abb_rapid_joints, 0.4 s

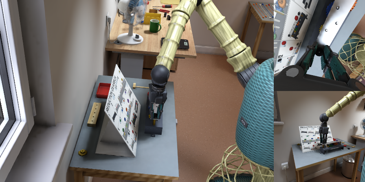R joints 145 32 31 124 -57 -52 153, 594 -171 125, 0 0 -100, -99 12 0, 22. Torso joints 454. Camera 1021 1069 1123, -21 -81 -55, -98 21 7
MoveAbsJ [145.3,32.1,31.0,124.5,-57.4,-52.2,153.4], vmax, fine, tool0;
g_MoveTo 22.2;
Set_torso [453.8];

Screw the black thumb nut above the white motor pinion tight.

MoveAbsJ [145.9,31.2,30.0,124.5,-56.5,-51.2,158.4], vmax, fine, tool0;
g_MoveTo 0.1;
